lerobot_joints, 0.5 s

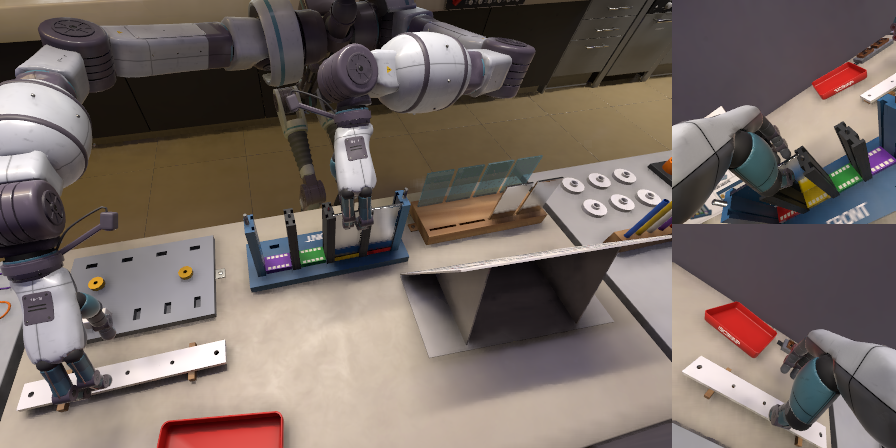R joints -12 111 43 71 101 -49 8, 821 -722 101, 3 0 -100, 98 -18 3, 59, tips 22 19 153, 30 98 155, 5 98 154. L joints 133 6 -79 91 59 -91 73, 750 -249 162, 5 0 -100, -98 17 -5, 17, tips 21 -39 153, 30 -76 155, 6 -76 154. Torso joints 282. Camera 1136 -459 669, -57 27 -78, 40 91 2
{"right_j1.pos": -12.2, "right_j2.pos": 110.7, "right_j3.pos": 42.7, "right_j4.pos": 70.7, "right_j5.pos": 100.8, "right_j6.pos": -49.2, "right_j7.pos": 7.5, "right_grip.pos": 50, "right_thumb_x.pos": 21.6, "right_thumb_y.pos": 18.7, "right_thumb_z.pos": 153.2, "right_index_x.pos": 29.8, "right_index_y.pos": 98.0, "right_index_z.pos": 154.6, "right_middle_x.pos": 5.4, "right_middle_y.pos": 98.1, "right_middle_z.pos": 154.5, "left_j1.pos": 133.5, "left_j2.pos": 5.5, "left_j3.pos": -79.3, "left_j4.pos": 91.4, "left_j5.pos": 59.2, "left_j6.pos": -91.0, "left_j7.pos": 72.9, "left_grip.pos": 14, "left_thumb_x.pos": 21.4, "left_thumb_y.pos": -38.9, "left_thumb_z.pos": 152.7, "left_index_x.pos": 30.1, "left_index_y.pos": -76.5, "left_index_z.pos": 154.7, "left_middle_x.pos": 5.8, "left_middle_y.pos": -76.3, "left_middle_z.pos": 153.9, "t1.pos": 281.7}

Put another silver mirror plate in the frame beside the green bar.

{"right_j1.pos": -11.9, "right_j2.pos": 110.7, "right_j3.pos": 42.7, "right_j4.pos": 70.8, "right_j5.pos": 100.7, "right_j6.pos": -49.4, "right_j7.pos": 7.5, "right_grip.pos": 50, "right_thumb_x.pos": 21.7, "right_thumb_y.pos": 18.4, "right_thumb_z.pos": 153.2, "right_index_x.pos": 29.8, "right_index_y.pos": 98.0, "right_index_z.pos": 154.6, "right_middle_x.pos": 5.4, "right_middle_y.pos": 98.1, "right_middle_z.pos": 154.4, "left_j1.pos": 135.6, "left_j2.pos": 5.2, "left_j3.pos": -77.5, "left_j4.pos": 89.9, "left_j5.pos": 61.0, "left_j6.pos": -92.3, "left_j7.pos": 71.3, "left_grip.pos": 19, "left_thumb_x.pos": 21.4, "left_thumb_y.pos": -36.0, "left_thumb_z.pos": 153.8, "left_index_x.pos": 30.1, "left_index_y.pos": -79.5, "left_index_z.pos": 154.7, "left_middle_x.pos": 5.8, "left_middle_y.pos": -79.3, "left_middle_z.pos": 154.9, "t1.pos": 279.9}
